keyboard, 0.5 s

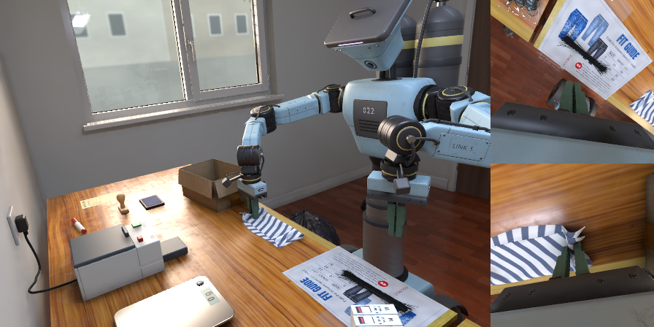R -14 496 1016, 0 100 2, -52 -2 86, 11. L 291 371 629, 0 100 0, -83 0 56, 3. Camera 510, -3 30 96, 100 9 0

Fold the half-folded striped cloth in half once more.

R> d1 s2 x5 L> z4
